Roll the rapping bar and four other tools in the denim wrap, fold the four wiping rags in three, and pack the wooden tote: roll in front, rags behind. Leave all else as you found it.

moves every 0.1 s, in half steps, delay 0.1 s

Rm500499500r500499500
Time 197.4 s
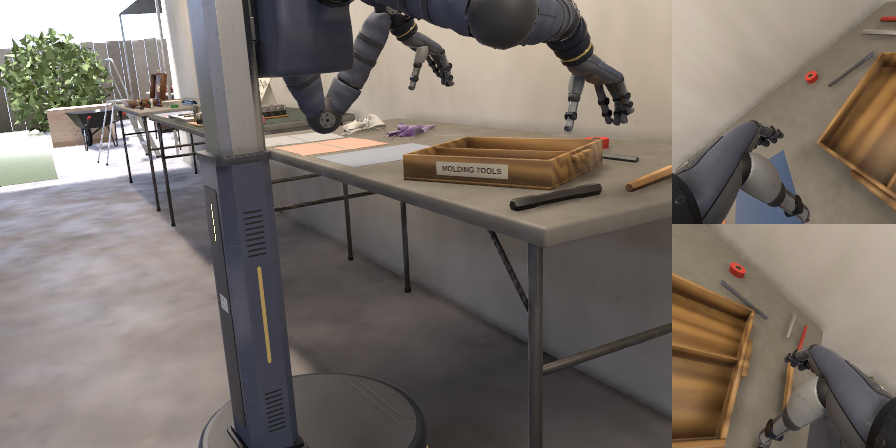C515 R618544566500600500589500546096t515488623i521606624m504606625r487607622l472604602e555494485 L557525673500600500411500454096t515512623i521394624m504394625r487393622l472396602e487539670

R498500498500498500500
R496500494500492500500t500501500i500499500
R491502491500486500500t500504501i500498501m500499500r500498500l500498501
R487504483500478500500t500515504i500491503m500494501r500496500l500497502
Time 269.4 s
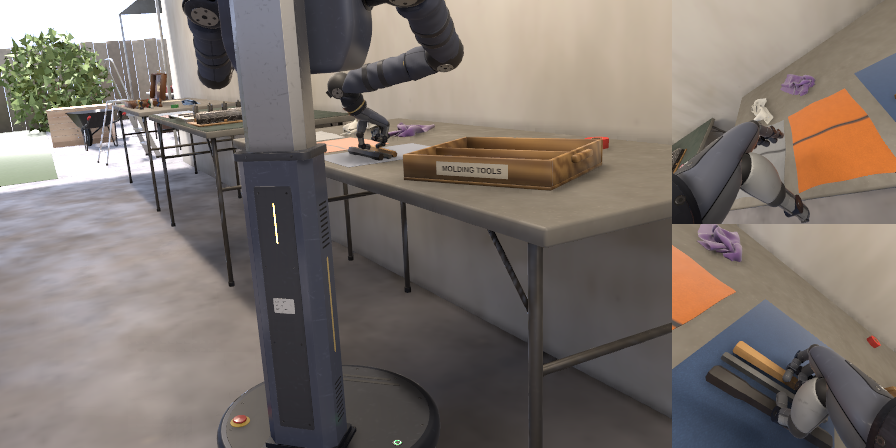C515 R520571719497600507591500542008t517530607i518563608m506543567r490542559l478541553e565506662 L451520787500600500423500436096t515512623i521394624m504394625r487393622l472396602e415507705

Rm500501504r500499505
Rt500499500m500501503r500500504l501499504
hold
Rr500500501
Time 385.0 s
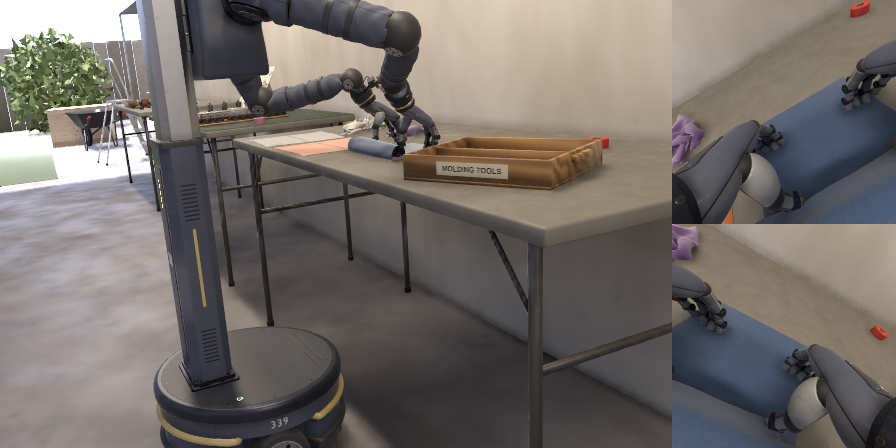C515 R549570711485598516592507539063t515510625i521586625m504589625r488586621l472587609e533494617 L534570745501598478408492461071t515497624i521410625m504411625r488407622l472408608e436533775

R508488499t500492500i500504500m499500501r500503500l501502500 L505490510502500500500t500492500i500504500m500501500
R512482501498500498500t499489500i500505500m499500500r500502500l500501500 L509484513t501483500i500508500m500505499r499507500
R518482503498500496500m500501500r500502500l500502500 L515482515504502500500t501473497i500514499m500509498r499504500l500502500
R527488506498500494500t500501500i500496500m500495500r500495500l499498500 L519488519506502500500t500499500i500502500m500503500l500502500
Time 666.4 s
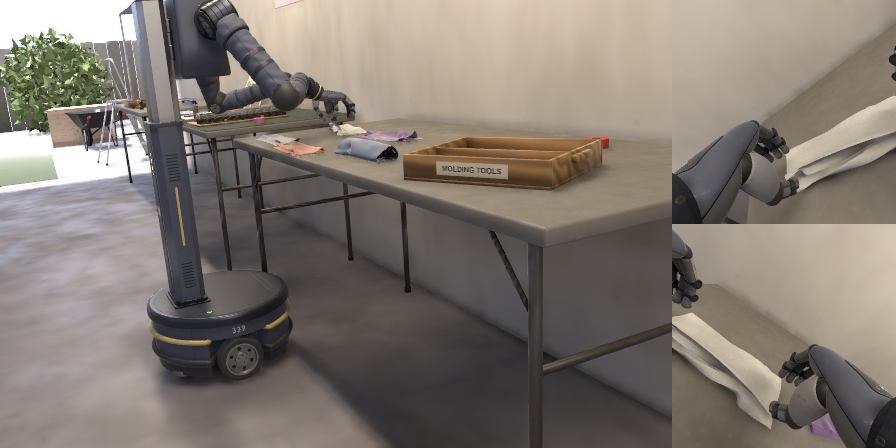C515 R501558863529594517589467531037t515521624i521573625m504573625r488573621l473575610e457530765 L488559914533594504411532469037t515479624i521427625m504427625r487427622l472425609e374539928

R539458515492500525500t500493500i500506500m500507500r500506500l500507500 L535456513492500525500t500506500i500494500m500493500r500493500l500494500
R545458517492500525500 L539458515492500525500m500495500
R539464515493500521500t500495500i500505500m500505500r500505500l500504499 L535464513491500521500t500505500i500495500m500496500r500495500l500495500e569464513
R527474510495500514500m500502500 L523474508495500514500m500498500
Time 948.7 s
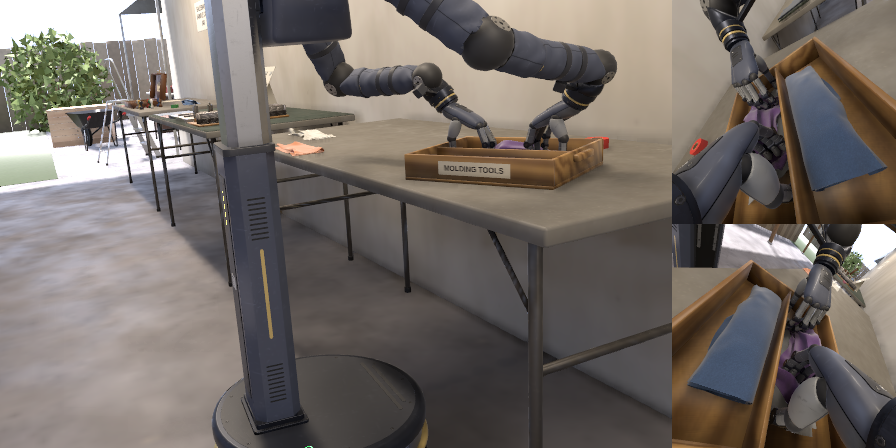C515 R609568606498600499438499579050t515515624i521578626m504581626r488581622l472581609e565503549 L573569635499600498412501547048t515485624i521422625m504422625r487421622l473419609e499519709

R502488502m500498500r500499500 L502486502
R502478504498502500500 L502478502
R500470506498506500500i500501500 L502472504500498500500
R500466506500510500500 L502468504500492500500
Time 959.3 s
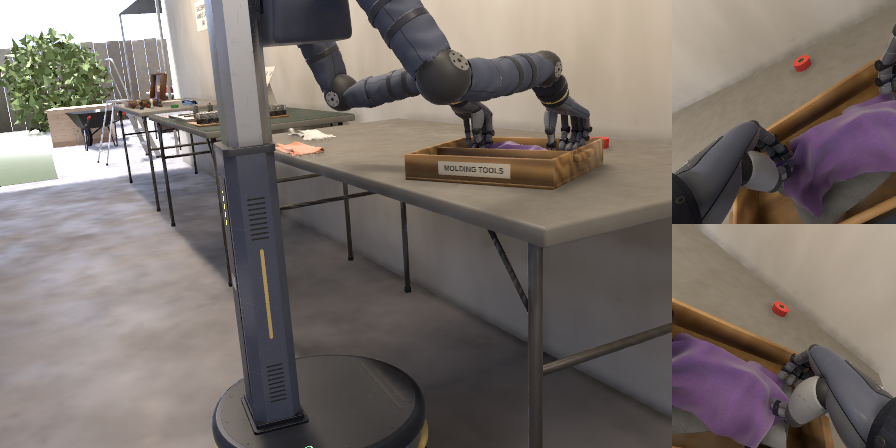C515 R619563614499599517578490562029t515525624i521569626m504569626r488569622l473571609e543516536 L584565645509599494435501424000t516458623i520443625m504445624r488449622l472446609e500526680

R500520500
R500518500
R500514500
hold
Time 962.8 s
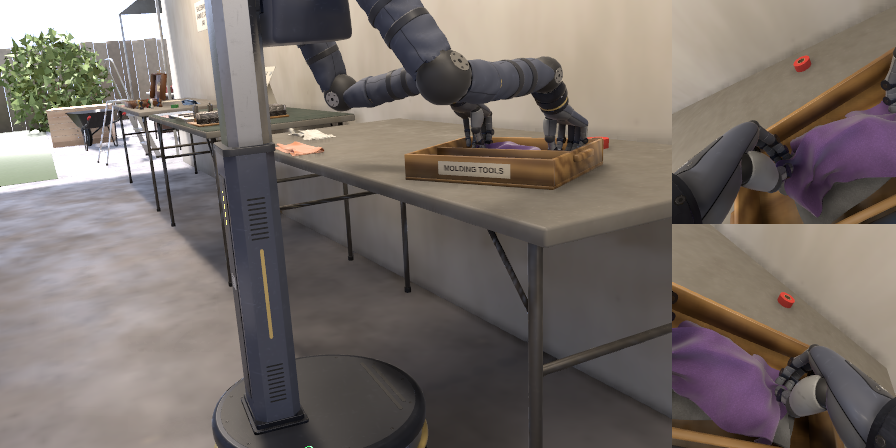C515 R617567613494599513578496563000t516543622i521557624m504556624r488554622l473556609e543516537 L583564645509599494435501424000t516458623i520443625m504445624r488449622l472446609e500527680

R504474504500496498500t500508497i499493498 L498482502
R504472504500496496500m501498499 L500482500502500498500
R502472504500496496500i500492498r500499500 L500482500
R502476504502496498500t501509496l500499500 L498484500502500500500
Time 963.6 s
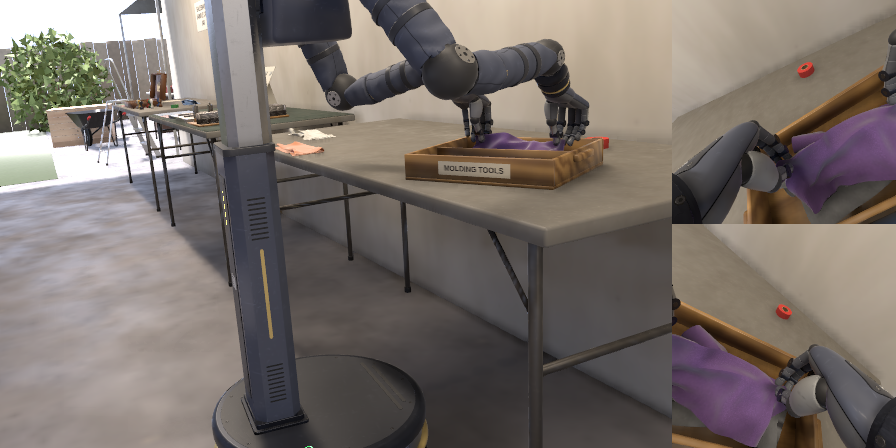C515 R618558614497599513575494566000t515543622i521556625m504555624r488552622l473554609e545514535 L583558646510599496435503424000t516458623i520443625m504445624r488449622l472446609e501526680

hold
hold
R498494498498498498500 L498496498
R498488496498496498500 L496490498502500500500
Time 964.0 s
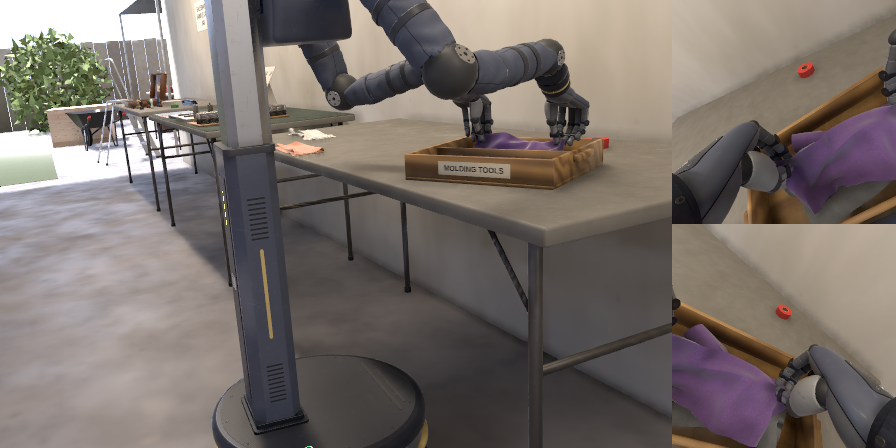C515 R618558614497599513575494566000t515543622i521556625m504555624r488551622l473554609e545514535 L583558646510599496435503424000t516458623i520443625m504445624r488449622l472446609e501526680

R498480494498494500500 L490480497
R495474492498494500500 L488472497502500500500
R495466492498492498500 L488468495502500500500
R495464492498490498500 L489466493504500500500e512494499
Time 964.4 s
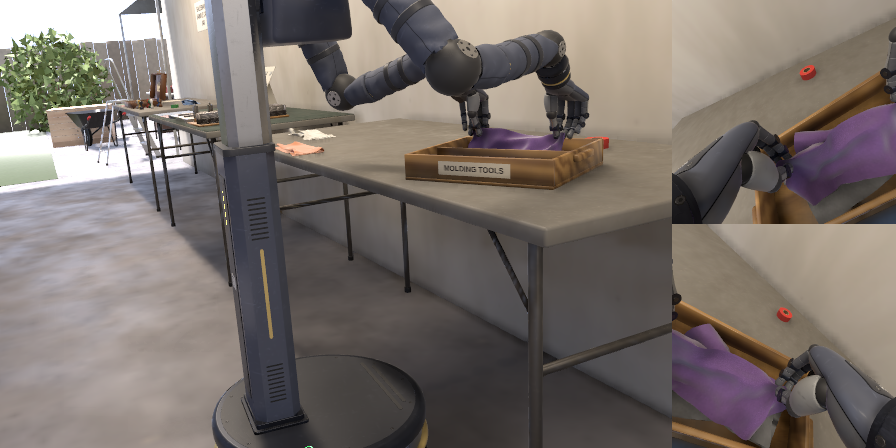C515 R617554613497599511572494570000t515543622i521556625m504555624r488551622l473554609e546512534 L581553645510599497435504424000t516458623i520443625m504445624r488449622l472446609e501526680

R498462494498492498500 L491466493e521490507
R498464496500494498500 L494464494504498500500e521490507
R498464500502494498500 L494464496504498500500e518492503
R498464500502494496500 L494462498504500498500e520490505
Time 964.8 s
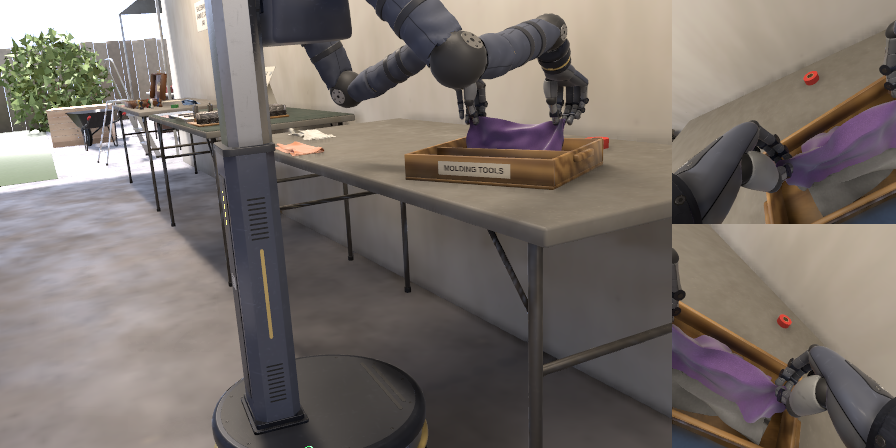C515 R617546612498599511567493574000t515543622i521556625m504555624r488551622l473554609e548509531 L579546644511599500436507423000t516458623i520443625m504445624r488449622l472446609e504525680

R496464500502494496500 L494466498506500498500e521490507
R496468498502496496500 L494468498
R498476498 L496478498502500500500
R500486498502498498500 L498486498502500500500e514492505
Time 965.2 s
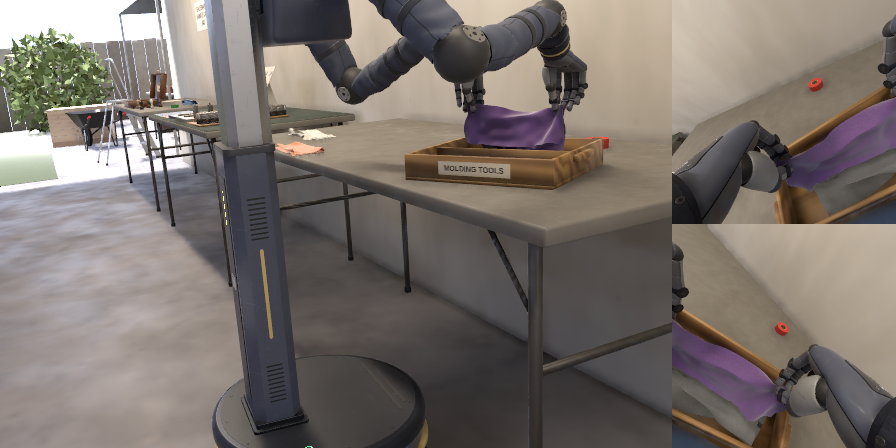C515 R616539611501599512565490576000t515543622i521556625m504555624r488551622l473554609e549507529 L578539644512599503436510424000t516458623i520443625m504445624r488449622l472446609e508523681

R500492500 L500492500
hold
hold
hold
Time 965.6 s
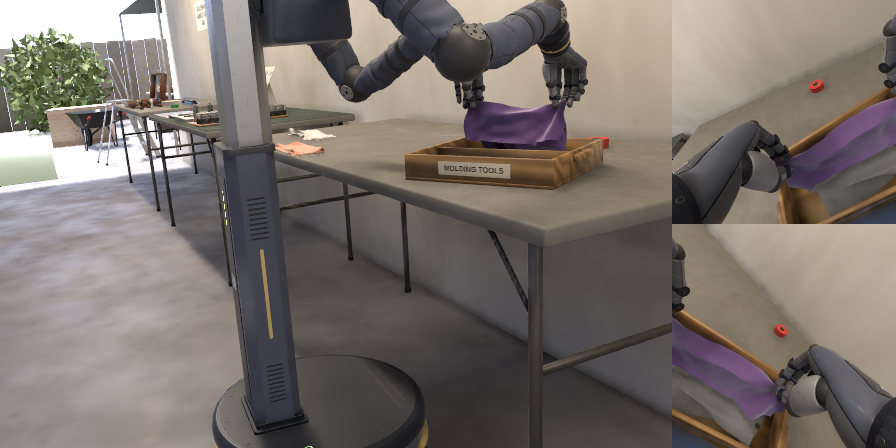C515 R616537611502599512564489576000t515543622i521556625m504555624r488551622l473554609e549506528 L578537644512599504436511424000t516458623i520443625m504445624r488449622l472446609e510522682

hold
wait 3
R500494500e500492502 L500494500e500492500
R500478500e500478500 L500478500e500478500
R498462500e500464500 L500462500e500464500
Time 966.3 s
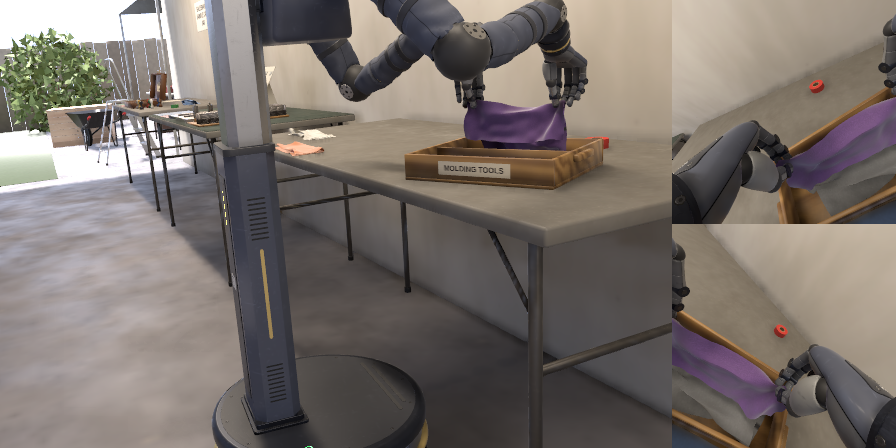C515 R617536611502599512564489576000t515543622i521556625m504555624r488551622l473554609e549506528 L578536644512599504436511424000t516458623i520443625m504445624r488449622l472446609e510521682

R498450500e502456500 L498450500e502456498
R500446500e504454500 L498446500e504454498
R500452500e502456500 L500452500e502456500
R500458500e500458500 L500458500e500458500
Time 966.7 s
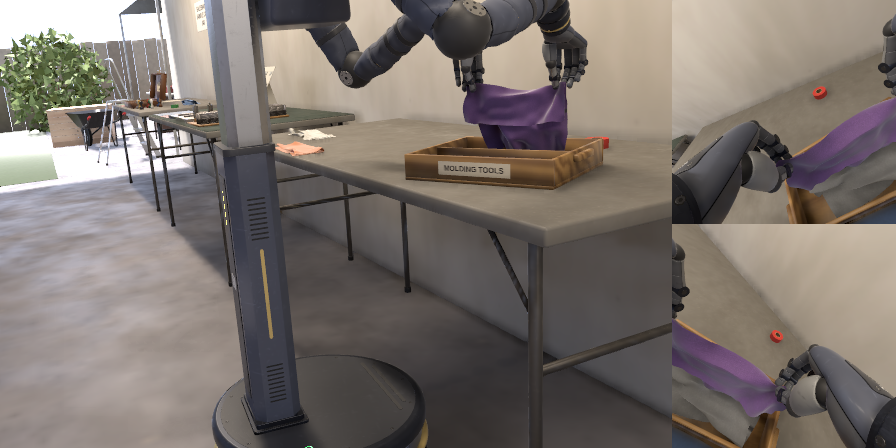C515 R616526611502599512564489576000t515543622i521556625m504555624r488551622l473554609e550497528 L578526644512599504436511424000t516458623i520443625m504445624r488449622l472446609e510513682

R500460500e500458500 L500460500e500458500
R500464500e500460502 L498464500e498460500
R500476500e496468502 L500476500e494466502
Re498484502
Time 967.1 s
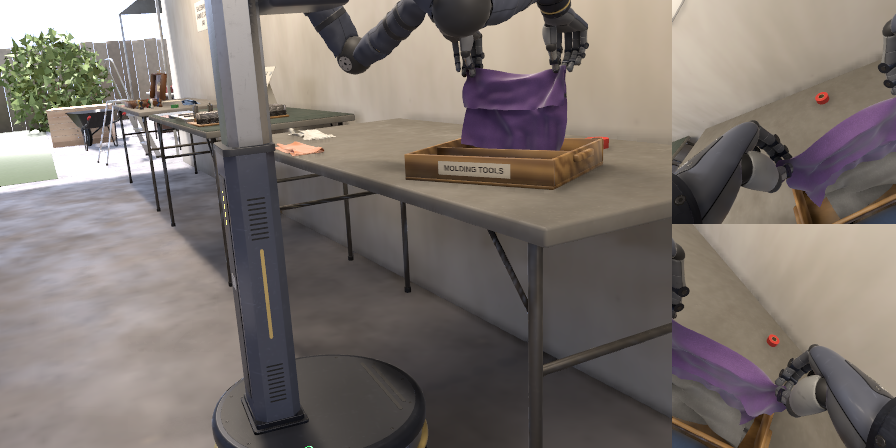C515 R617518611502599512564489576000t515543622i521556625m504555624r488551622l473554609e550488528 L578518644512599504436511424000t516458623i520443625m504445624r488449622l472446609e510504682

L500500500
hold
hold
hold
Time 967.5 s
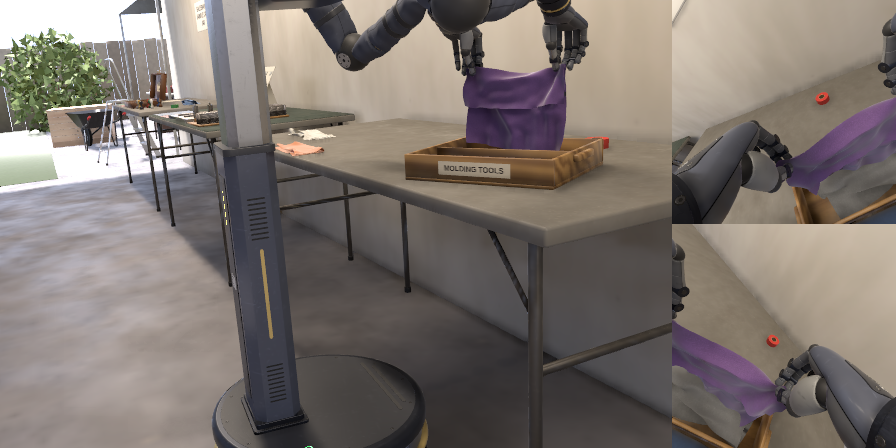C515 R617517611502599512564489576000t515543622i521556625m504555624r488551622l473554609e549486528 L578518644512599504436511424000t516458623i520443625m504445624r488449622l472446609e509502682

hold
hold
hold
hold
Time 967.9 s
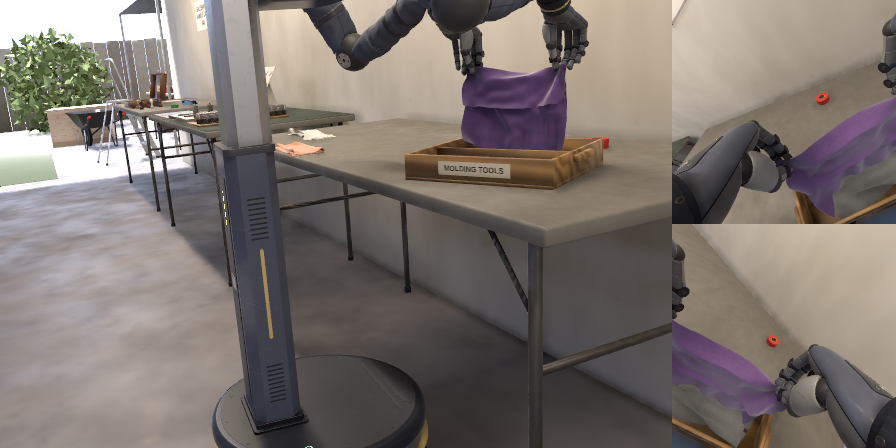C515 R616517611502599512564489576000t515543622i521556625m504555624r488551622l473554609e549486528 L578518644512599504436511424000t516458623i520443625m504445624r488449622l472446609e509502682

hold
hold
hold
hold
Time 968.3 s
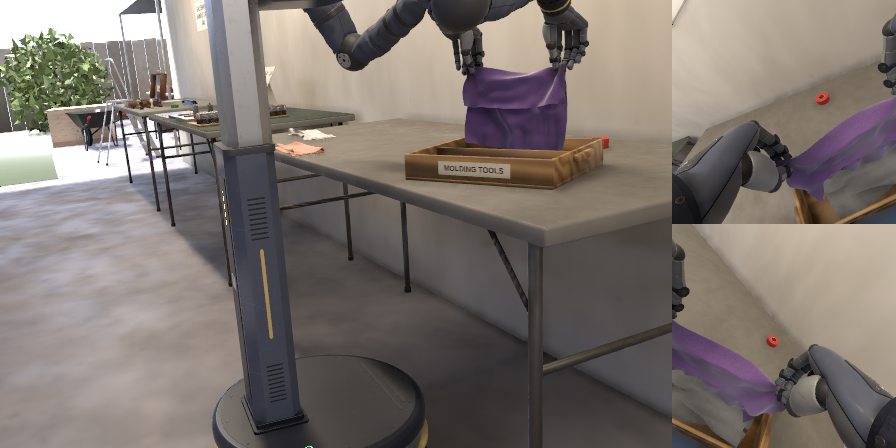C515 R617517611502599512564489576000t515543622i521556625m504555624r488551622l473554609e549486528 L578518644512599504436511424000t516458623i520443625m504445624r488449622l472446609e509502682

hold
hold
hold
hold
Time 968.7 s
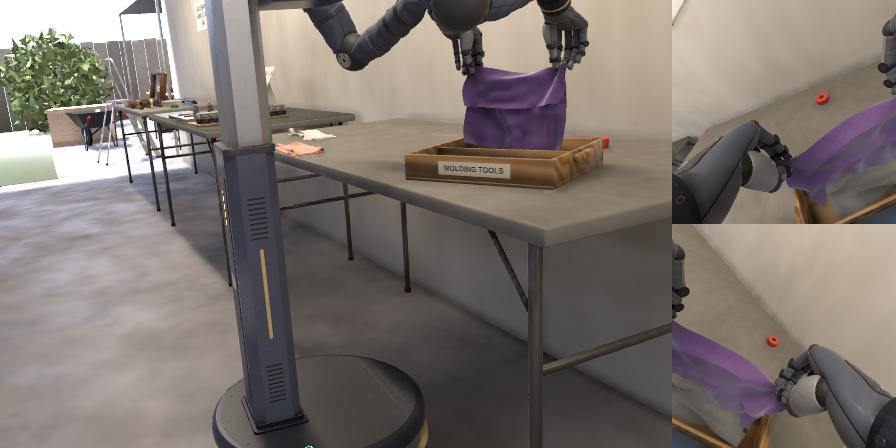C515 R617517611502599512564489576000t515543622i521556625m504555624r488551622l473554609e549486528 L578518644512599504436511424000t516458623i520443625m504445624r488449622l472446609e509502682

hold
hold
hold
hold
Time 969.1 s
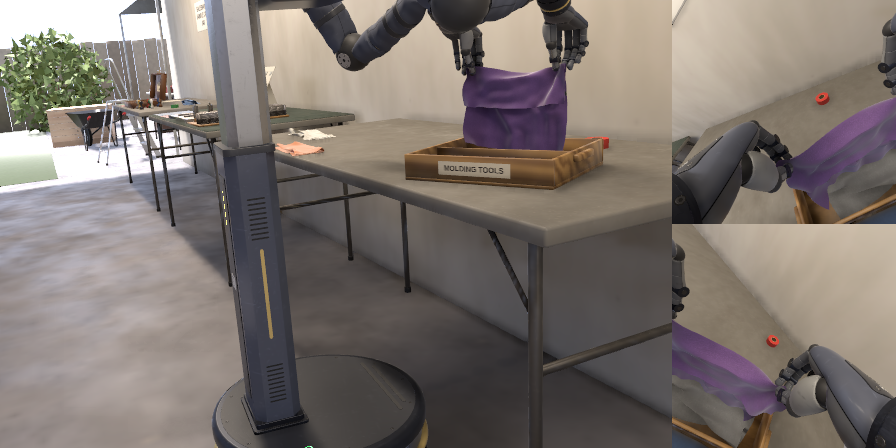C515 R617517611502599512564489576000t515543622i521556625m504555624r488551622l473554609e549486528 L578518644512599504436511424000t516458623i520443625m504445624r488449622l472446609e509502682

hold
hold
hold
hold
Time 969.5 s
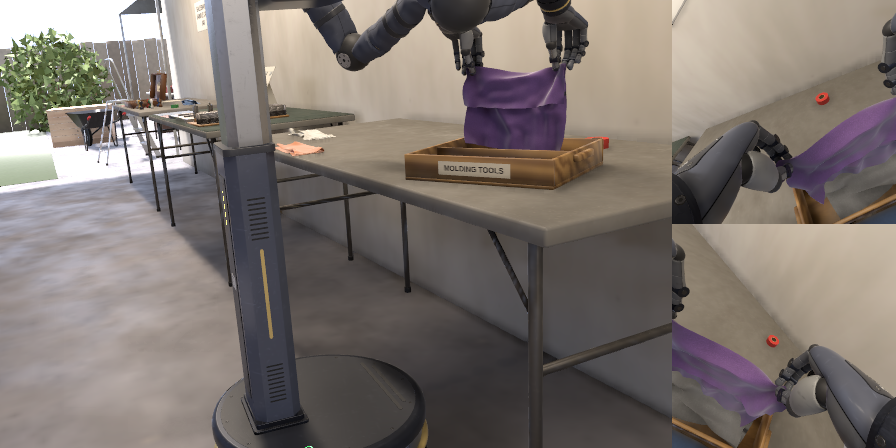C515 R617517611502599512564489576000t515543622i521556625m504555624r488551622l473554609e549486528 L578518644512599504436511424000t516458623i520443625m504445624r488449622l472446609e509502682

hold
hold
hold
hold
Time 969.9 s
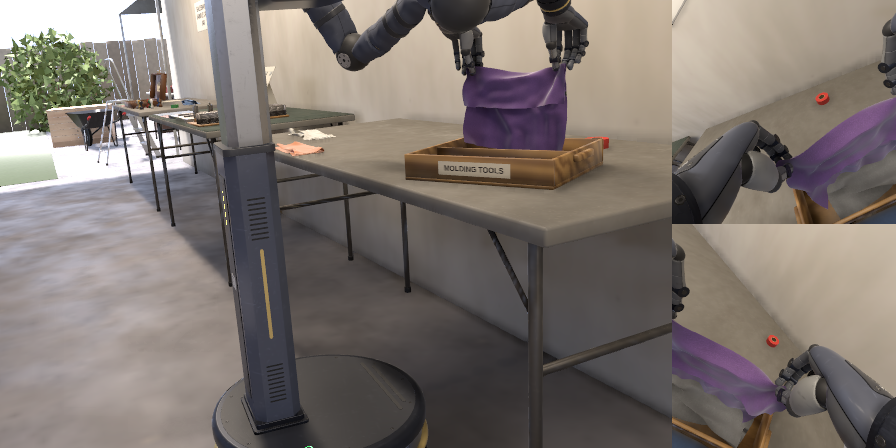C515 R617517611502599512564489576000t515543622i521556625m504555624r488551622l473554609e549486528 L578518644512599504436511424000t516458623i520443625m504445624r488449622l472446609e509502682

hold
hold
hold
hold
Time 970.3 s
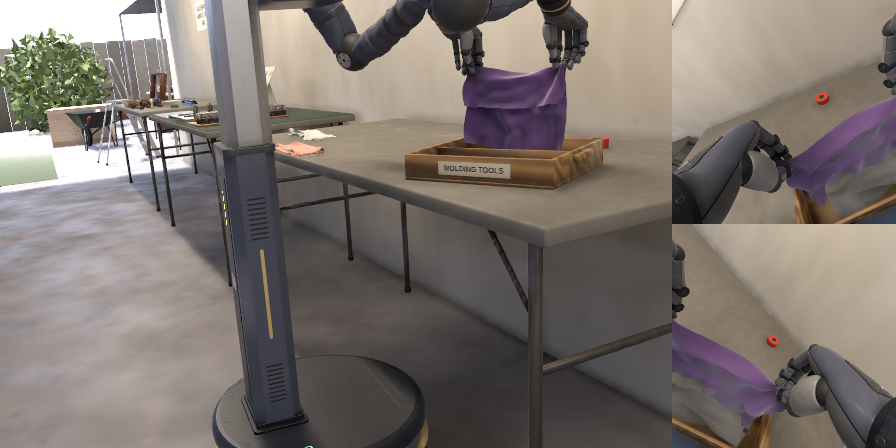C515 R617517611502599512564489576000t515543622i521556625m504555624r488551622l473554609e549486528 L578518644512599504436511424000t516458623i520443625m504445624r488449622l472446609e509502682

hold
hold
hold
hold
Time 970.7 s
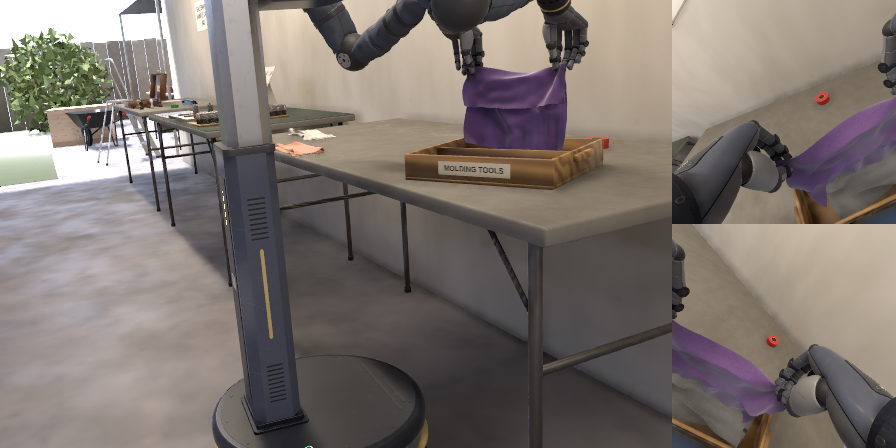C515 R617517611502599512564489576000t515543622i521556625m504555624r488551622l473554609e549486528 L578518644512599504436511424000t516458623i520443625m504445624r488449622l472446609e509502682

R500500502 L500500502
R502500506 L502500506
R507500512 L507500512
R516500521 L516498521
R524500528 L524498530
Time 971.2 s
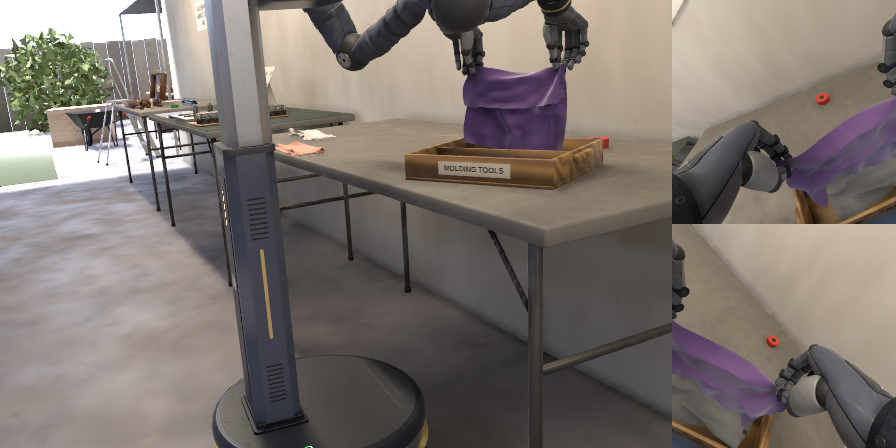C515 R617517613502599513564489576000t515543622i521556625m504555624r488551622l473554609e550487529 L579518645512599504436511424000t516458623i520443625m504445624r488449622l472446609e510502682

R529500536 L529500536
R529500538 L529502536500502500500
R525502536 L527502534
R520504531500502500500 L524502532
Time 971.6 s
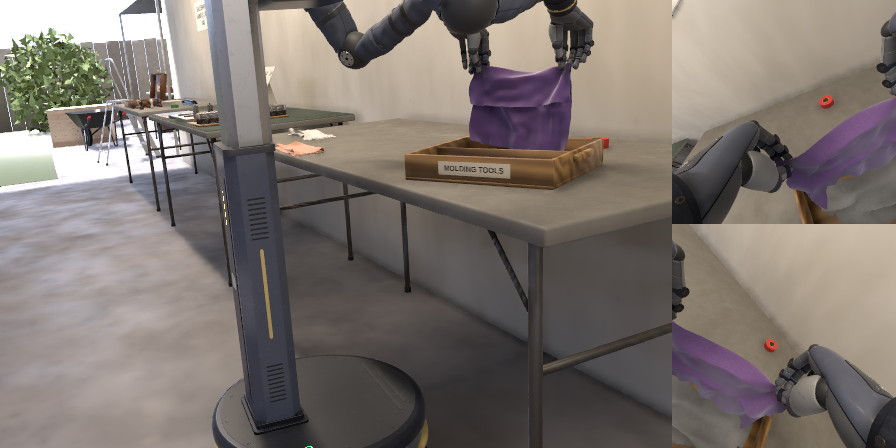C515 R623517619501599512564490576000t515543622i521556625m504555624r488551622l473554609e555487537 L584518651512599504436510424000t516458623i520443625m504445624r488449622l472446609e511500686

R518506523 L518506525
R511510513 L511510515
R504516504 L504514506
R498520496 L498518500
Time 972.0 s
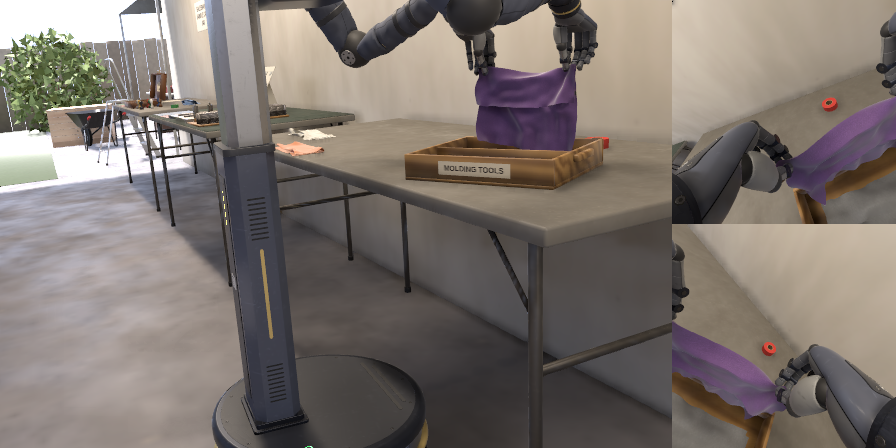C515 R627519625501599512564490576000t515543622i521556625m504555624r488551622l473554609e558488543 L589519657512599503435510424000t516458623i520443625m504445624r488449622l472446609e511500689

R493518490 L493520492
R489516487 L489518487e494504498
R485516483 L485518481
R480520479 L482520479
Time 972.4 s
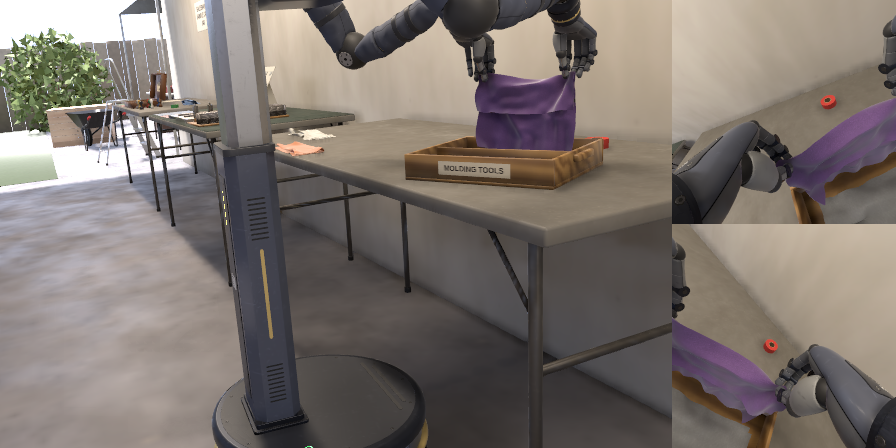C515 R626523623501599512565490576000t515543622i521556625m504555624r488551622l473554609e556489542 L588523655512599504435511424000t516458623i520443625m504445624r488449622l472446609e509501689

R480522477 L480520477
R480524477 L480520479
R482524479 L482522479498500500500
R482524479498500502500 L482526477
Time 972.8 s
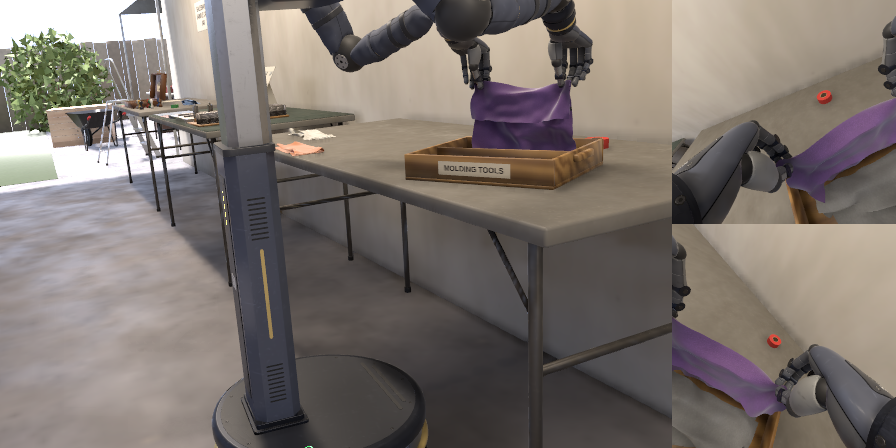C515 R622528619502599512564490576000t515543622i521556625m504555624r488551622l473554609e551490537 L584527651512599504436511424000t516458623i520443625m504445624r488449622l472446609e507503687

R482524479 L482526477
R480524479 L480524479
R480526477 L480524479498500502500
R482526477498500500500 L480526477
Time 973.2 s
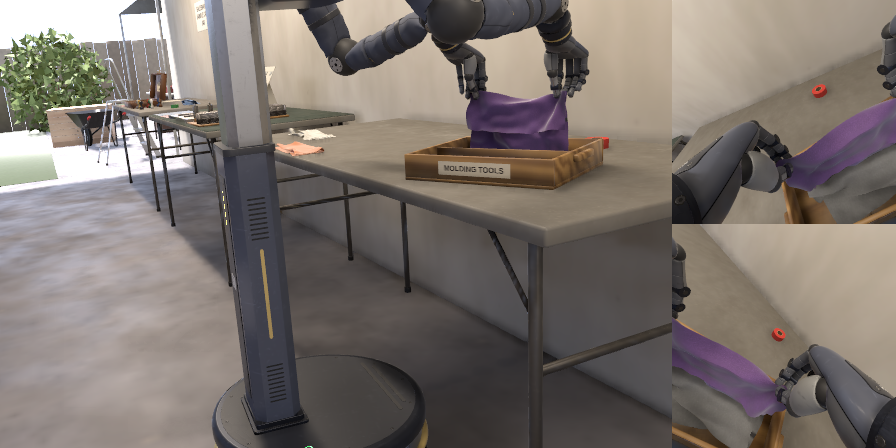C515 R618533614501599512565491576000t515543622i521556625m504555624r488551622l473554609e547491533 L580533647512599503435510424000t516458623i520443625m504445624r488449622l472446609e504504684

R482526479 L482528477
R482526479498500502500 L482526479
R482524479 L480526479e491504493
R483524481 L480526479498500502500
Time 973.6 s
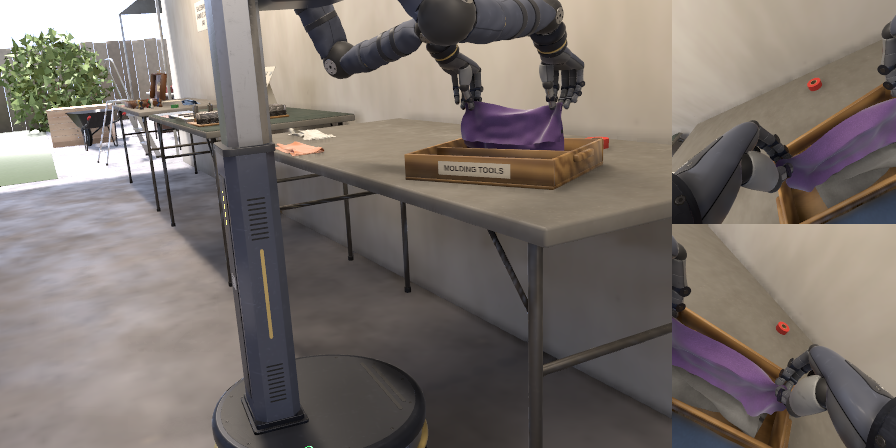C515 R614538609500599511565492576000t515543622i521556625m504555624r488551622l473554609e543491529 L576538642511599502435509424000t516458623i520443625m504445624r488449622l472446609e501506681

R483526481 L482526479
R483526481498500500500 L482526479
R485524483498500502500 L487526483498500500500
R489522489498500502500 L491524489
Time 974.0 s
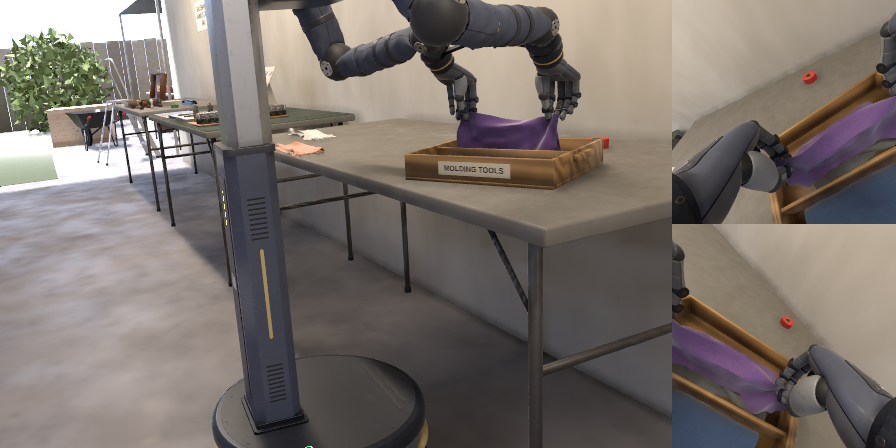C515 R610544605500600510565493576000t515543622i521556625m504555624r488551622l473554609e540491526 L572544637510599501435508424000t516458623i520443625m504445624r488449622l472446609e499507679

R496522498498500502500 L498522496498500502500
R502522506 L504520504496500502500
R511522513496500502500 L511520513496500502500
R517522517 L514522521498500502500
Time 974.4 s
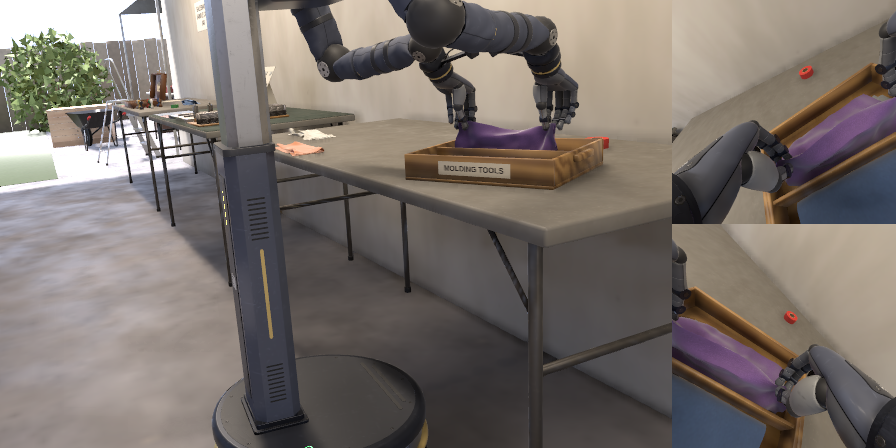C515 R609549604498600509565494576000t515543622i521556625m504555624r488551622l473554609e539492526 L571549636509600499435506424000t516458623i520443625m504445624r488449622l472446609e497508678

R520522523498500502500 L516524525498500502500
R520524523498500502500 L518524525
R518524523 L518524525498500502500
R518522521498500500500 L518522523
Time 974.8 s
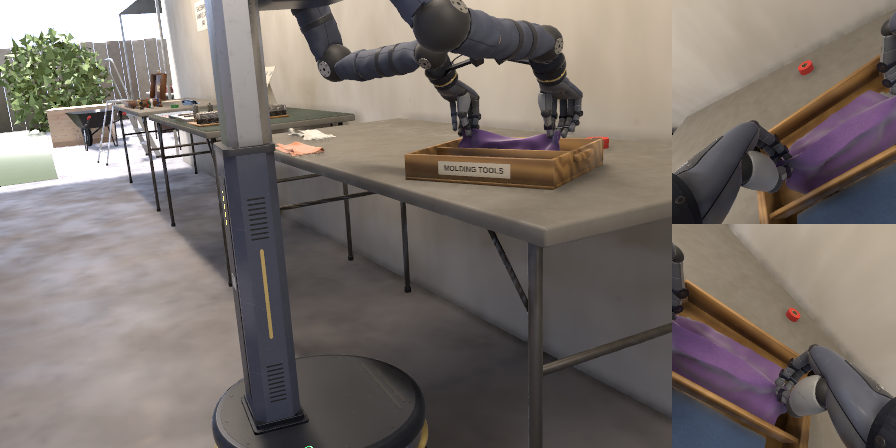C515 R613554608496600507565497576000t515543622i521556625m504555624r488551622l473554609e542494533 L575554640508600498435504424000t516458623i520443625m504445624r488449622l472446609e497507680

R518520521496500500500 L518522523498500500500
R520518523 L520520523498500500500
R518518523498500502500 L520518523498500502500e513494513
R518516523 L520516523
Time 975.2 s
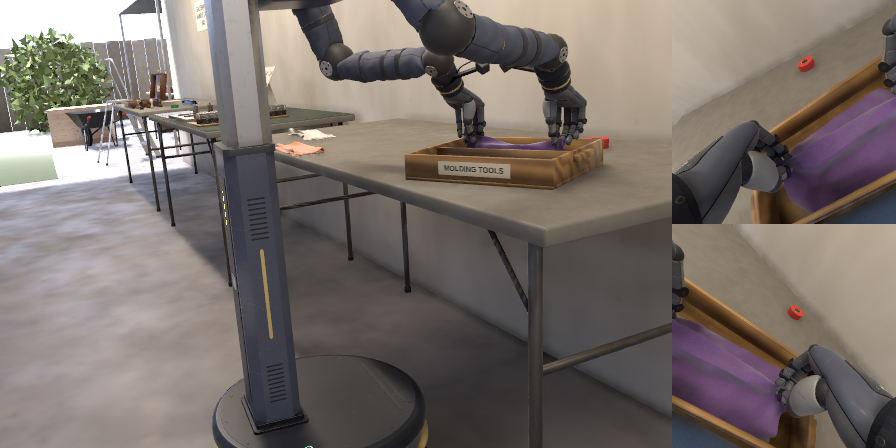C515 R617558613496600505565499576000t515543622i521556625m504555624r488551622l473554609e546496540 L579559645507600497435502424000t516458623i520443625m504445624r488449622l472446609e499507682

R518516523 L520516521498500500500
R516516521 L515514519
R511512515 L511510513
R507506510 L507506510
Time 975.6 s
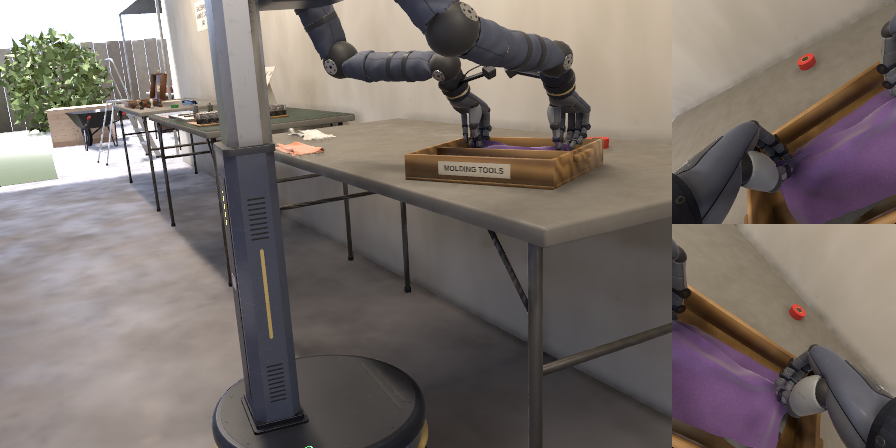C515 R620562618495600505565500576000t515543622i521556625m504555624r488551622l473554609e549496547 L583562650506600496435500424000t516458623i520443625m504445624r488449622l472446609e501506684

hold
R502500500
hold
L500500500
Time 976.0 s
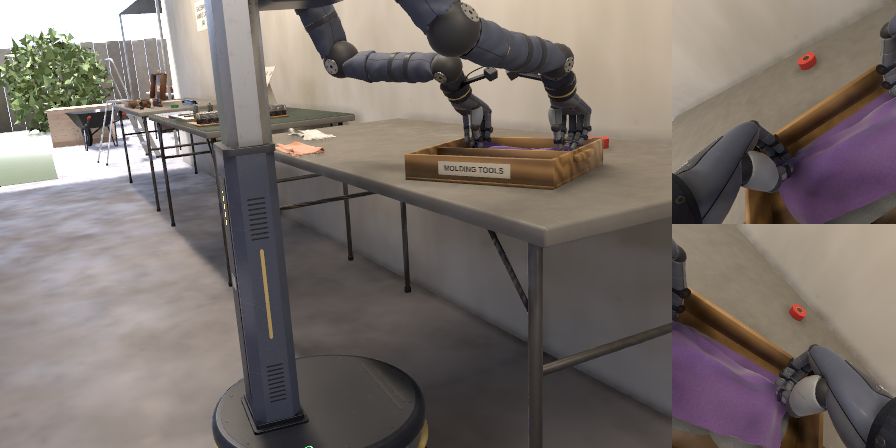C515 R621563619495600505565500576000t515543622i521556625m504555624r488551622l473554609e550496549 L584563651506600496435500424000t516458623i520443625m504445624r488449622l472446609e501506684

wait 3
R500500500t501509497r500501500 L500500500t501490496i500508497r500499500
R500502502498500500500t501503499i500496498m500500501r500503500l500503500 L502502502500500502500t500496499i500505498m500501500r500497500l500497500
R502502502t500493502i500502500m500504501r500507499l500506500 Lt500506501i500498500m500496501r500493500l499492500
R502502502t500490502i500504500m500505501r500507499l500508500 L504500502t499509502i500496500m500495501r500493500l500495500
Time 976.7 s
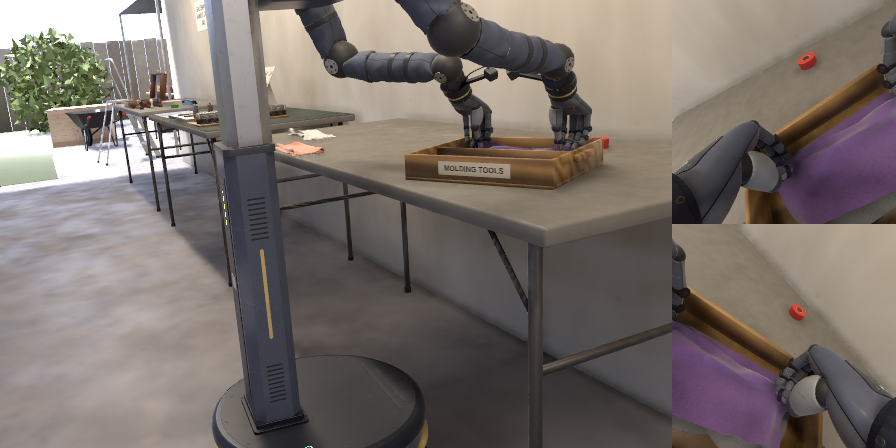C515 R622563619495600504565500576000t515543622i521556625m504555624r488552622l473555609e550496549 L584563651505600496435500424000t516458623i521443625m504444624r488448622l472446609e501505684

R502502502t500487502i500507500m500508500r500508500l500506500 L502500504t500512502i500493501m500493501r500492500l500492500
R502500504t500492501m500505500r500506501l500506500 L502500504t500508501i500495500m500496500r500494500
Rt500495500i500505500m500504500r500506500l500505500 L502500504t500505500i500496500m500496500r500494500l500493500
R502498504l500504500 L502498504
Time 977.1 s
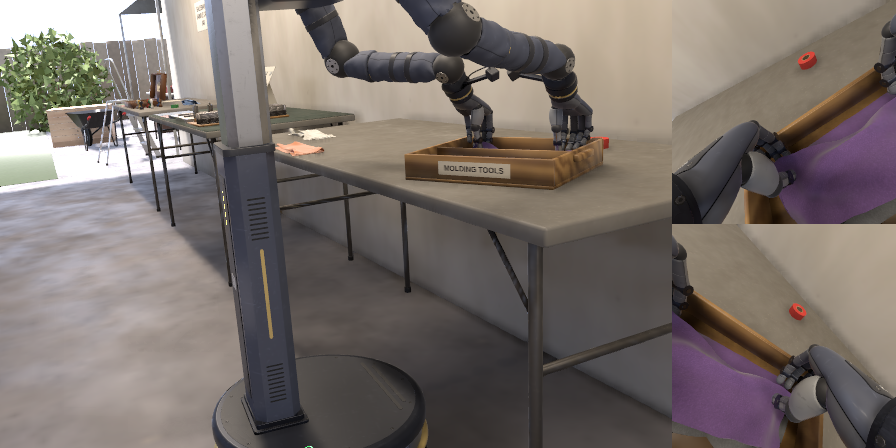C515 R622563619495600504565500576016t515531624i521562625m504562625r488562622l473563609e551496550 L584563652505600496435500424016t515469625i521438626m504438625r488439622l472437609e502505684

R502496504t500498500m500502500r500503500l500503500 L502494504t500502500i500498500m500497500r500497500l500497500
R504492504m500502500 L504490504
R502484504t500498500i500501500m500502500r500502500l500502500 L504484504t500502500i500498500m500498500r500498500l500498500
R502478504 L502478504m500497500
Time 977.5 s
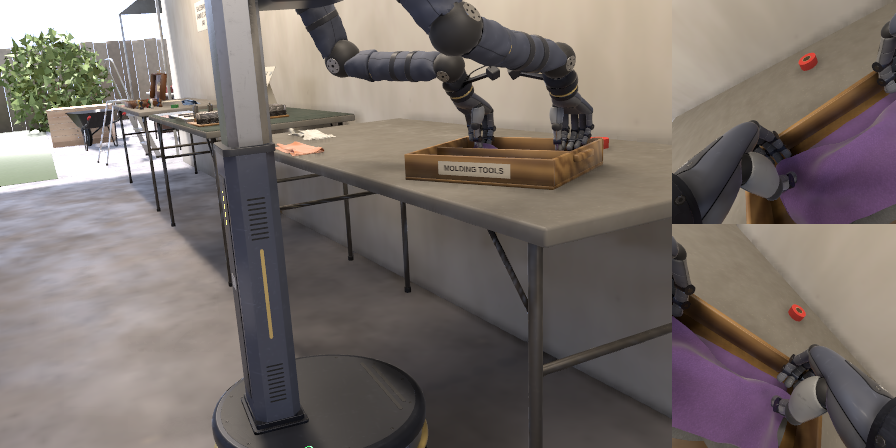C515 R623562620495600504565500576021t515529624i521565625m504565625r488566622l473568609e551496550 L585562652505600496435500424021t515471625i521435625m504435625r488434622l472432609e502505685

R500468500t500497500i500504500m500503500r500503500l500503500 L498470500t500503500i500497500m500496500r500497500l500497500
R494458494t500497500m500503500 L494460494
R487448485t500494500i500506500m500506500r500505500l500506500 L487450487t500506500i500494500m500495500r500495500l500495500e502498506
R482442477 L483440481e504498504
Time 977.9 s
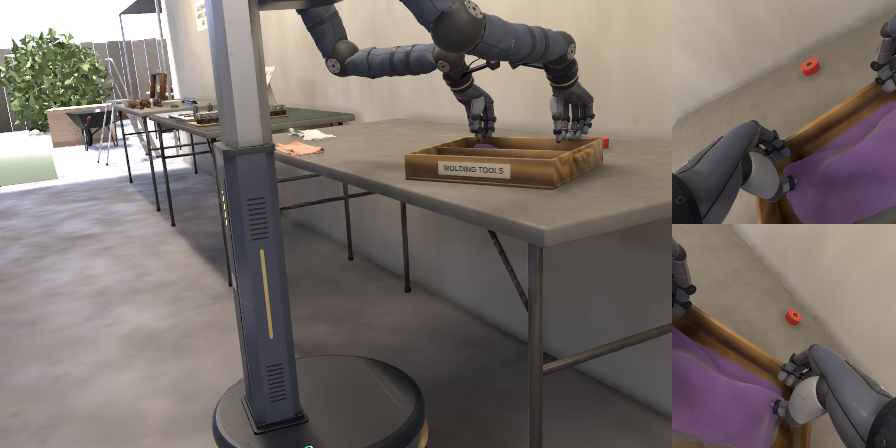C515 R623556620495600504565500576027t515526624i521568625m504568625r488568621l473570609e551495548 L585556652505600496435500424027t515474625i521432625m504431625r487431622l472430609e502505686

R482438473t500494500i500506500m500506500r500506500l500506500 L480438477t500506500i500494500m500494500r500494500l500494500e504498498
R482440477 L478442476t500504500m500496500
R485450483t500496500i500504500m500504500r500504500l500504500 L483454481t500504500i500496500m500496500r500496500l500496500
R489468489m500502500l500502500 L487468489i500498500
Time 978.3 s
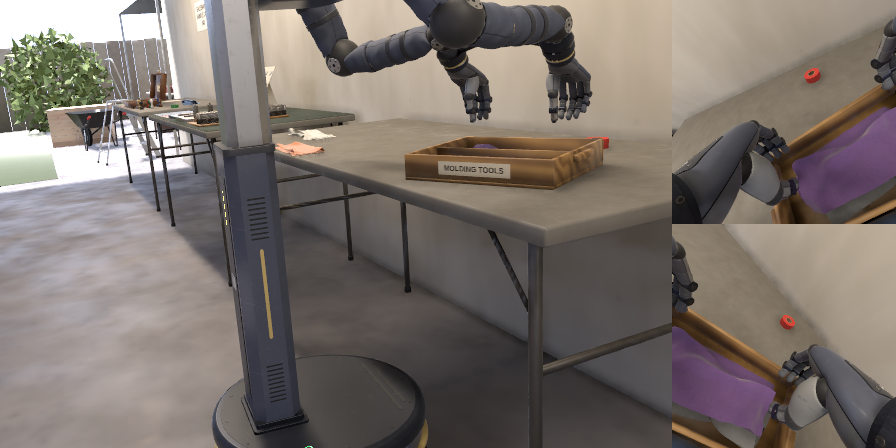C515 R619543615495600504565500576040t515520624i521575625m504574625r488575621l473577609e550492539 L581543648505600496435500424040t515480625i521426625m504425625r487425622l472423609e503505686

R494482494 L492480495m500499500
hold
hold
hold
